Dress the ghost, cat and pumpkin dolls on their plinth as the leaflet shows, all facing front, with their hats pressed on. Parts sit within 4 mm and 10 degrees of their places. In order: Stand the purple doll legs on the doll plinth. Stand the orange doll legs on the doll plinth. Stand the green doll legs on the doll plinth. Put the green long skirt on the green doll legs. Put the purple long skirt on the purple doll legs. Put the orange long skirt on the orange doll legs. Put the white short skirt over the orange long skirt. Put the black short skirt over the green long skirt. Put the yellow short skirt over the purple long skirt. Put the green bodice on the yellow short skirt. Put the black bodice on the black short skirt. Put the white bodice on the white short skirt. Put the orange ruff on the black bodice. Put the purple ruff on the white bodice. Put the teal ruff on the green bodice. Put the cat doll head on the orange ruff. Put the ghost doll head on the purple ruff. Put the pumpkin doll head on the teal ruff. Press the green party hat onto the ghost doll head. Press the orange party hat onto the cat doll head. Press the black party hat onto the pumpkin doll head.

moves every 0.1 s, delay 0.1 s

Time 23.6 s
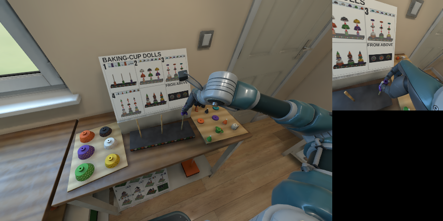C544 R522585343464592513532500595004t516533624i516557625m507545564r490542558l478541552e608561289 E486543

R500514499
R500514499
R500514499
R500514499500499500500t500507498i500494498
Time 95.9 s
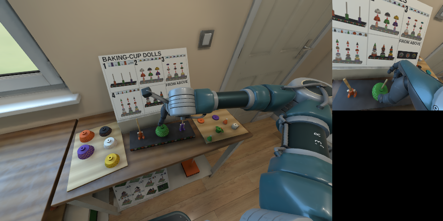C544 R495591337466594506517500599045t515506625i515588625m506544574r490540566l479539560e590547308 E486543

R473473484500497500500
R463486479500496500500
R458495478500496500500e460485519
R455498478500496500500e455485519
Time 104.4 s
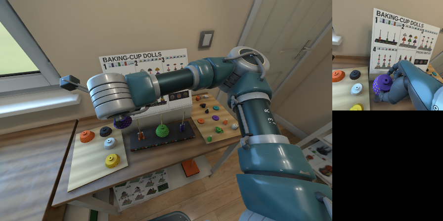C544 R461577322466594506517500599035t515511624i515578626m506544566r490541559l479540554e551534321 E486543

R541500513
R542501513500501499500
R542501514500501499500
R542501514
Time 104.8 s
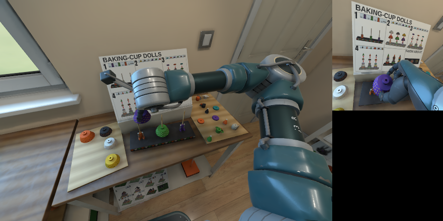C544 R479577328466594506518500598035t515511624i515578626m506544566r490541559l479540554e571538316 E486543

R541502513500501500500
R541502513500502500500
R541501514
R540501514
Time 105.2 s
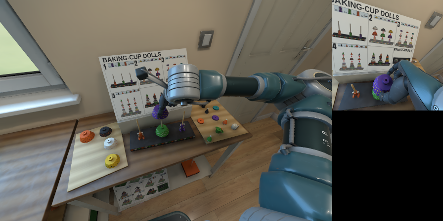C544 R497578335466594507520500598035t515511624i515578626m506544566r490541559l479540554e590543307 E486543

R539500513
R537500512501501500500
R533503510
R527507508
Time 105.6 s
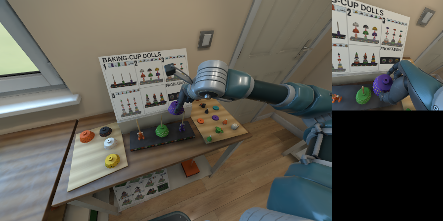C544 R514579341466594507521500598035t515511624i515578626m506544566r490541559l479540554e604549294 E486543

R517513505
R508519503
R502519501
R500515500
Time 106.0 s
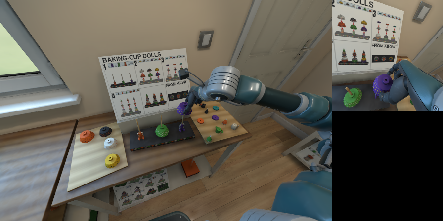C544 R522584344466594508521500598035t515511624i515578626m506544566r490541559l479540554e610553286 E486543

R499510499
R499506498
hold
hold
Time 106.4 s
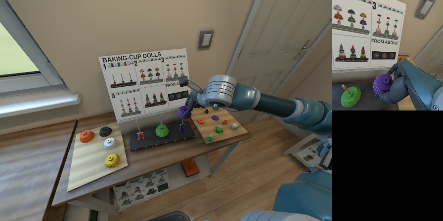C544 R522589344466594508521499598035t515511624i515578626m506544566r490541559l479540554e611554286 E486543

R499500499
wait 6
R498499498
hold
hold
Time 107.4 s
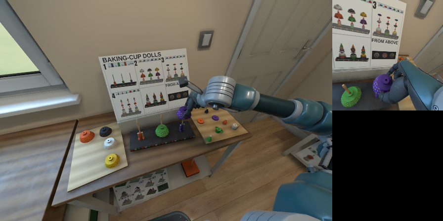C544 R522589344466594508522499598035t515511624i515578626m506544566r490541559l479540554e610554286 E486543

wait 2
R499500498t499506500i501493499
R498502498
R499504498
R499505498
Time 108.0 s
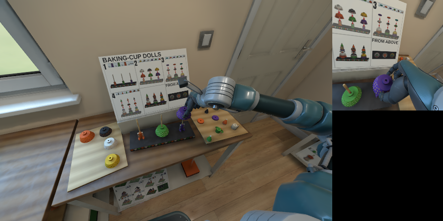C544 R522590344466594508522499598035t514511625i515577625m506544566r490541559l479540554e610554286 E486543

R499505498
R499506498
R499507498
R499507498
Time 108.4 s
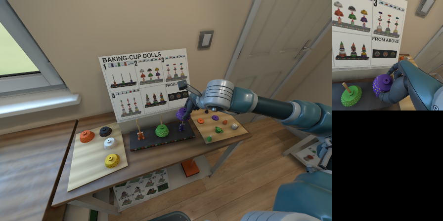C544 R522592344466594508522499598034t514511625i516577625m506544566r490541559l479540554e611555286 E486543

R499506498t501506499
R499505499
R499503499
R499502499
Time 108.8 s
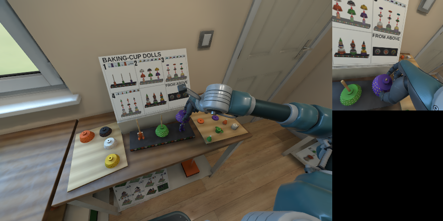C544 R522595343466594508522499598033t514512624i515577625m506544566r490541559l479540554e611556286 E486543

hold
hold
Rt502505500
hold
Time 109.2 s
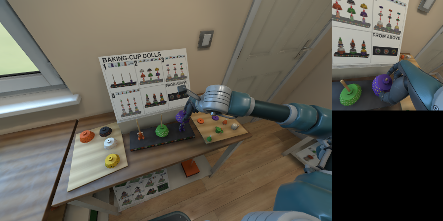C544 R522595343466594508522499598033t514513624i515577625m506544566r490541559l479540554e611556286 E486543

hold
R499502499
R499505499
R499511499
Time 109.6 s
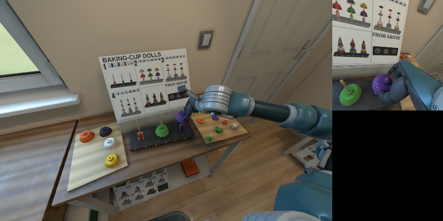C544 R522596344466594508522499598033t515512624i515577625m506544566r490541559l479540554e611556286 E486543

R499515499
R499518499
R499518499
R499518499
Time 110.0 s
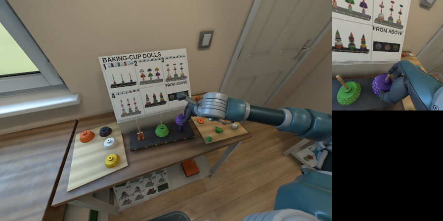C544 R522603344466594508521499598033t515512624i515577625m506544566r490541559l479540554e611558286 E486543

R499517499
R499514500
R500512499
R499511499
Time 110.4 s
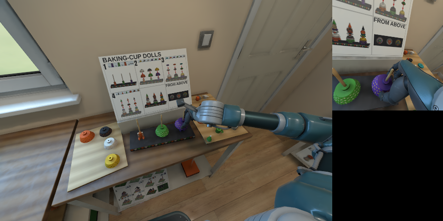C544 R522609344466594508522499598033t515512624i515576625m506544566r490541559l479540554e611560286 E486543

R499510499
R499508499
R499507498
R499504499
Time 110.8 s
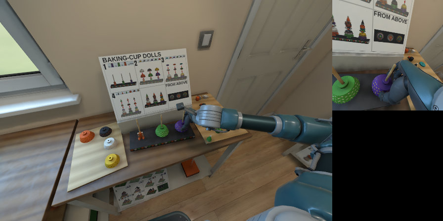C544 R522614344466594508522499598033t515512624i515576625m506544566r490541559l479540554e611561286 E486543

R499502499
R499501499
Rt501505500i500496500
Rt500502500i500499500
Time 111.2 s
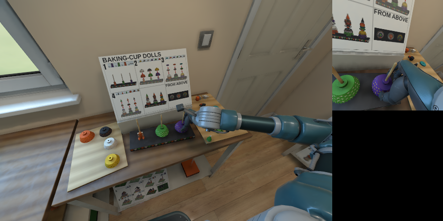C544 R522615344466594508522499598033t515512624i515576625m506544566r490541559l479540554e610561286 E486543

Rt500499500i500501500
Rt500498500
Rt500498500i500501500
Rt500497500i500502500
R499500499t500495500i500508500m500500501r500500501l500500501
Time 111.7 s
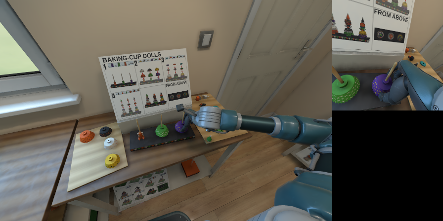C544 R522615344466594508522499598036t515510624i515578625m506544566r490541559l479540554e610561286 E486543

Rt500495500i500508500m500500504r500500503l500500502
Rt500498500m500500506r500500504l500500503
Rm500500505
Ri500501500m500500504r500500502l500500502
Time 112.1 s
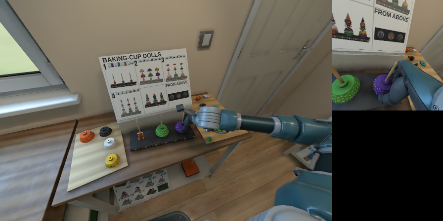C544 R522615344466594508522499598045t515505624i515586625m506544570r490541562l478540556e610561286 E486543

Rr499500502l500500502
hold
Rr500500502
Rr500499501l501499501
Rr500499501
hold
R499499499
R499495499
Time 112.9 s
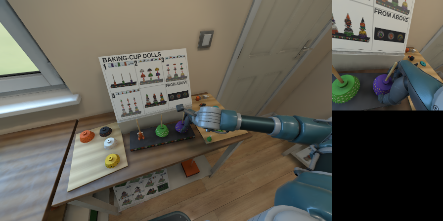C544 R522615344466594508522499598045t515506624i515587625m506543574r490540566l479539559e610561286 E486543

R499489499
R499480499
R500472499i500501500
R500463499
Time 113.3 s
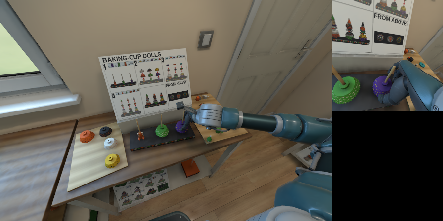C544 R522610344466594508522499598045t515506624i515587625m506543574r490540566l479539559e611560286 E486543

R500455499
R499450498
R496451497e497483503
R486459493499498499500
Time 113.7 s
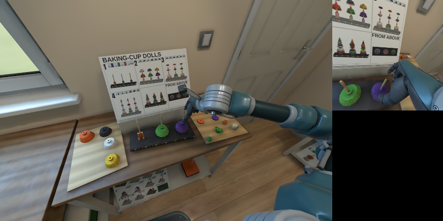C544 R522592344466594508522499598045t515506624i515588625m506543574r490540566l479539559e611556286 E486543

R474468489499496499500
R462481486500494500500
R455491484500493500500
R453496483500492500500
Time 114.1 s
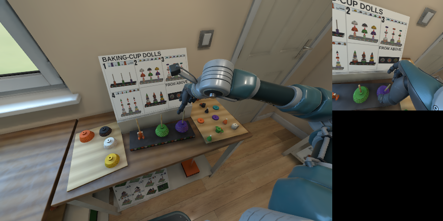C544 R512578340466594506517500599045t515506624i515588625m506543574r490540566l479539559e604548294 E486543

R453497482500492500500
R454499481500494500500
R454500482500495500500e462488526
R454500485e459487525
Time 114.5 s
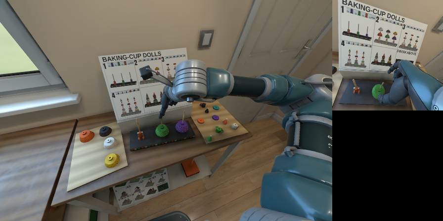C544 R493577332466594502506500600045t515506624i515588625m506543574r490540566l479539559e590544307 E486543

R453501487e455490524
R452501489e451492522
R452501490500499500500e450492518
R451500490
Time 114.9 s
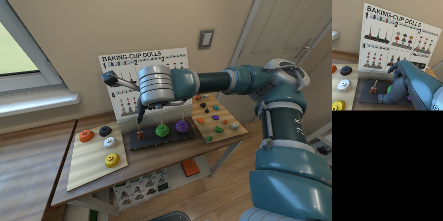C544 R473577327466594501504500600045t515506624i515588625m506543574r490540566l479539559e569539318 E486543

R451502490
R451502489
R450501489
R450502491
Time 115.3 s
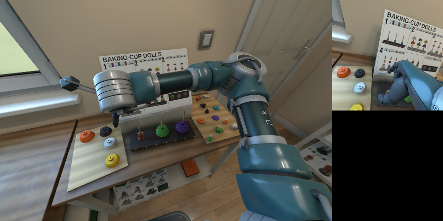C544 R453579323467594501503500600045t515506624i515588625m506543574r490540566l479539559e547537323 E486543

R455503493
R472502496
hold
hold
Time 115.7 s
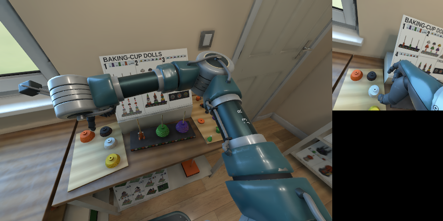C544 R435580320467594501503500600045t515506624i515588625m506543574r490540566l479539559e529536322 E486543

hold
hold
hold
R480506502
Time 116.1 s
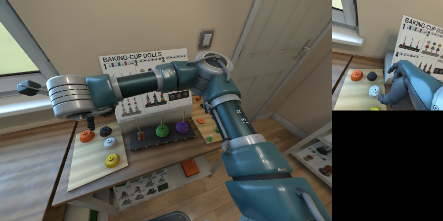C544 R435579321466594501503500600045t515506624i515588625m506543574r490540566l479539559e529536322 E486543

R461513505
R452519506
R455520508
R457521509
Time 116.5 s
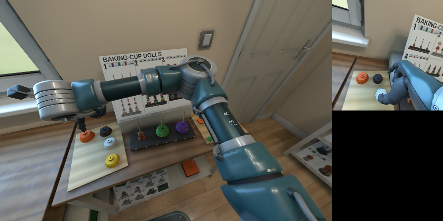C544 R422584323467594501503500600045t515506624i515588625m506543574r490540566l479539559e517539321 E486543

R457521510
R458523511
R463526512
R474531513e478532492
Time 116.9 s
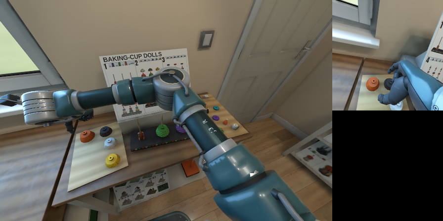C544 R404594327467594500503500600045t515506624i515588625m506543574r490540566l479539559e502545316 E486543

R485535513e488536496
R492535511e493532498
R496530507
R498526503e499526498
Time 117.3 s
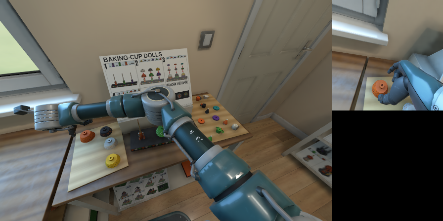C544 R396608333467594500503500600045t515506624i515588625m506543574r490540566l479539559e495557313 E486543

R499521500e498522498
R500519499
R501515499
R501509499
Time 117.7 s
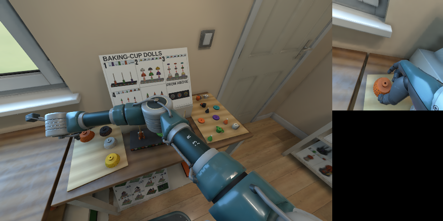C544 R395617334467594501503500600045t515506624i515588625m506543574r490540566l479539559e494565312 E486543

R501505499
R501503499
hold
hold
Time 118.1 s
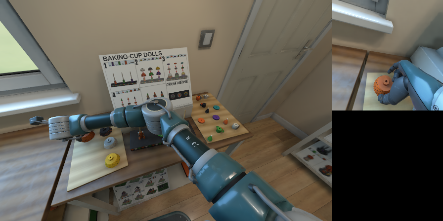C544 R395620334466594501503500600045t515506624i515588625m506543574r490540566l479539559e494566312 E486543

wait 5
R501499500
hold
hold
R501499499
hold
hold
R501502499t500501500i500499500
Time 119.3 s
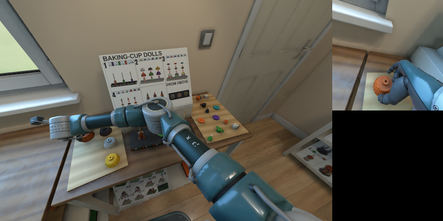C544 R396620334466594501503500600045t515506624i515588625m506543574r490540566l479539559e495566312 E486543

R501504498t500505500i500494500m500500499r500500499l500500499
R501505498t500501500i500499500m500500501r501500500l500500501
R500505499m500500501r500500501l500500501
Ri500502500r500500501
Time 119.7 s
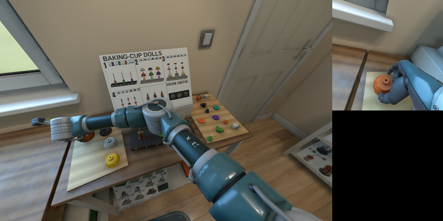C544 R396621333466594501503500600040t515509624i515584625m506543574r490540566l479539559e495567312 E486543

hold
Rt500502500i500497500l500500499
Rt500505500i500495500
Ri500495500
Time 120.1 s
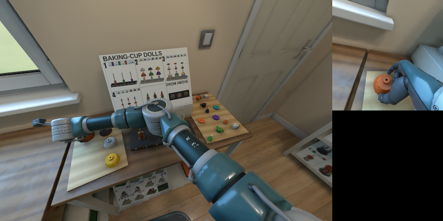C544 R396622334466594501503500600041t515508624i515585625m506543575r490540566l479539560e494567312 E486543

Rt500504500i500495500
Rt500503500i500495500
Rt500499500i500499500
Rt500504500i500496500m500500498r500500499
Rt500506500i500495500m500500497r500500497l501500497
R501500499t501507500i501494500m500500497
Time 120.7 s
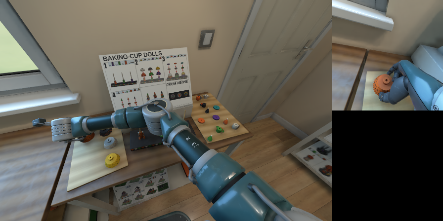C544 R396622334466594501503500600036t515511624i515580625m506544574r490540566l478539559e494567312 E486543

Rm500500497r500500497
Ri500494499m500500497r500500497l500500498
Rt500506499i500494499m500500497r500500497
Rm500500497l500501498
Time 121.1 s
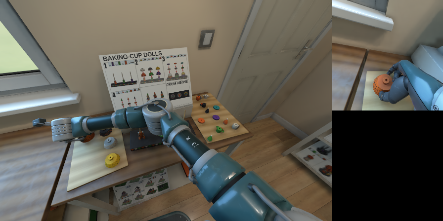C544 R396622334466594501503500600034t515512625i515579626m506544570r490540562l479539556e495567312 E486543

hold
Rr500501499l500501499
R500499499
R500495499
R500489499500501500500m500501499r500501499
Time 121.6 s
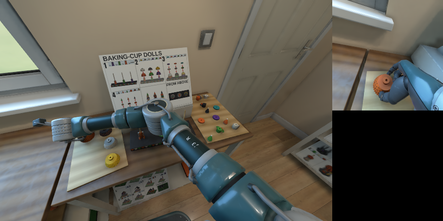C544 R396622333466594501503500600034t515512624i515579625m506544567r490541560l479540554e495567312 E486543

R500481499500502500500
R501473498500502500500
R506465496500502500500
R512461494500503500500
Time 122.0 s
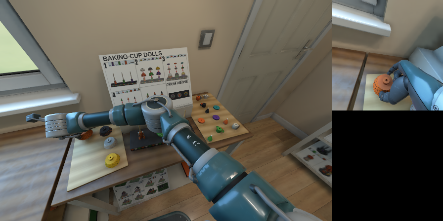C544 R396615333466594502505500600035t515512624i515579625m506545566r490542559l479540554e494563312 E486543

R520464491500504500500
R527468488500504500500e518487510
R531470487500504500500
R532471487499504500500
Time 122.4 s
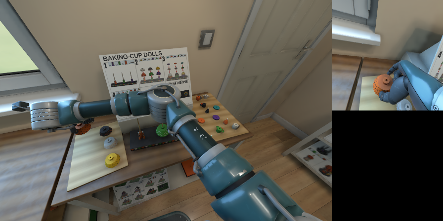C544 R404600330466594504510500599035t515512624i515579625m506545566r490542559l479540554e500555316 E486543

R531471487499504500500e521472507
R531472488500504499500e522462505
R535477493500504499500e526465504
R539484498500504499500e532479506
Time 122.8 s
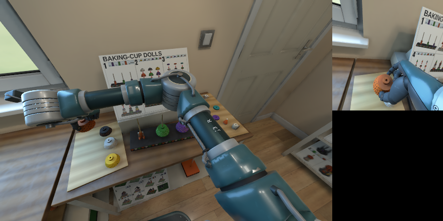C544 R417588325466594505516500599035t515512624i515579625m506545566r490542559l479540554e509545319 E486543

R542490502499503499500e536490508
R543492503499502500500e539495508
R544494503500502500500e541498507
R545495504500503499500
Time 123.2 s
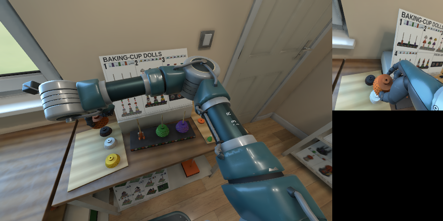C544 R434583325466594507520500598035t515512624i515579625m506545566r490542559l479540554e524539322 E486543

R544494504
R542494504500502499500
R540494504500502500500
R537496504500502500500
